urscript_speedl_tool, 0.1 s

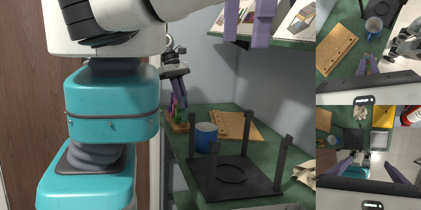R 149 27 458, 0 100 0, 6 0 -100, 128. L 103 313 934, 28 91 -32, -76 0 -65, 11. Base. Camera 427, 0 32 95, 100 -1 0

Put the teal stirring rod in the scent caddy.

speedl(in_tool([0.000, 0.000, 0.000, 0.00, 0.00, 0.00]), a=5) # right
rq_move(0) # right
speedl(in_tool([-0.010, 0.000, 0.019, 0.00, 0.00, 0.00]), a=5) # left
rq_move(255) # left
set_base([0.000, 0.000, 0.00])
